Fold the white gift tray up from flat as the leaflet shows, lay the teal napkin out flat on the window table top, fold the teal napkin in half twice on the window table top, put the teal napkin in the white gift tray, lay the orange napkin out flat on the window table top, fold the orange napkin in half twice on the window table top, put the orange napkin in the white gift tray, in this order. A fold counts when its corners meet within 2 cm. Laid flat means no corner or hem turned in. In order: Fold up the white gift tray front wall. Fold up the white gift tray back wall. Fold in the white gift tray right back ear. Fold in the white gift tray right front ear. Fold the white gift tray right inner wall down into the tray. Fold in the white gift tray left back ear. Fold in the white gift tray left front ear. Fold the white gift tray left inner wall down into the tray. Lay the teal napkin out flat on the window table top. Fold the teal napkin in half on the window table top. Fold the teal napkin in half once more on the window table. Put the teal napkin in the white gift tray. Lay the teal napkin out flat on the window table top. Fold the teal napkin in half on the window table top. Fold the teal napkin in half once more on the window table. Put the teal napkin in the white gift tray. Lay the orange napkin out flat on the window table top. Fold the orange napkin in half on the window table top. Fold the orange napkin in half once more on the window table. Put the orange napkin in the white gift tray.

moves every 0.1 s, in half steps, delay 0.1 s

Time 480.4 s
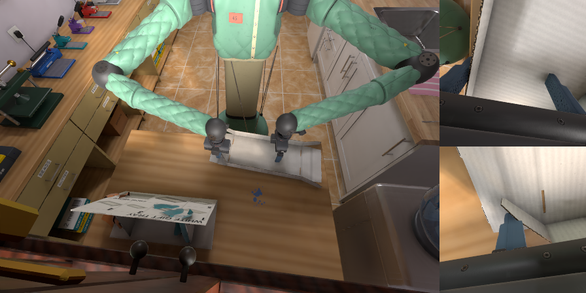C557 R487709374500600500597499476000e377627429 L556711380500600504489504401109e672623413

R556500510
R555500497
R555500486
R549498475
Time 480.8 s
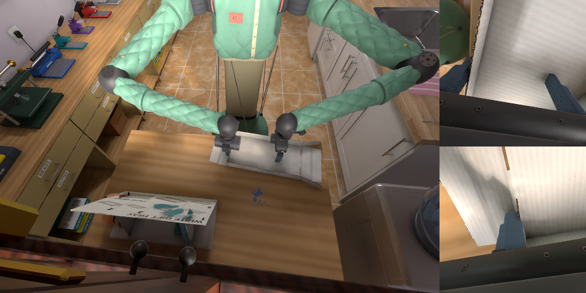C557 R499709376500600500597500476000e385629423 L556711380500600504489504401109e672623413

R541498469
R526496472
R515496478
R507496488
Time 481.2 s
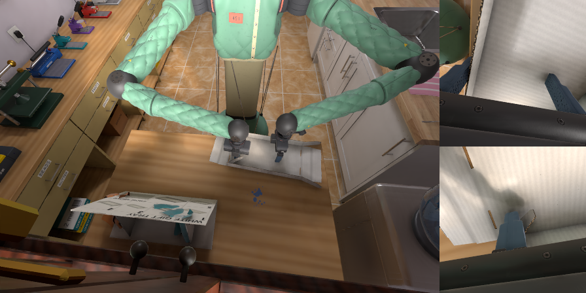C557 R508709370500600500597500476000e393630418 L556711380500600504489504401109e672623413

R502498496
hold
hold
hold
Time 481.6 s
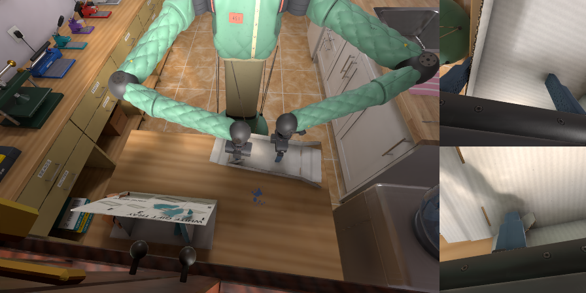C557 R509709368500600500597500476000e395630417 L556711380500600504489504401109e672623413

R502498490
R506498479
R506498474
R502498475
